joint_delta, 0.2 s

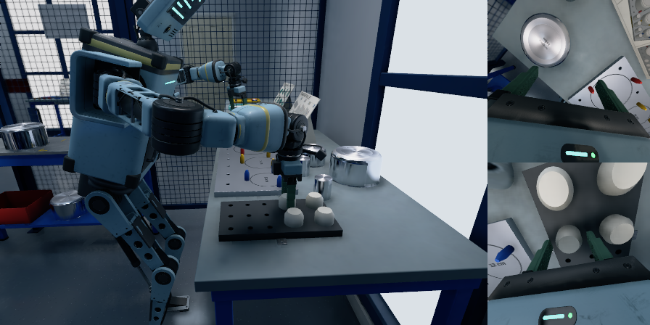R joints 96 54 -86 91 81 -83 38, 519 -344 49, 1 0 -100, -1 -100 0, 66. L joints 131 84 -105 116 -94 91 -114, 410 464 188, 14 10 -99, 57 -82 0, 110. Torso joints 460. Base. Camera 361 -1017 406, 4 94 -34, 100 -5 -1

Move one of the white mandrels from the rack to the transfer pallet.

R489498498496491512500500 B500500500
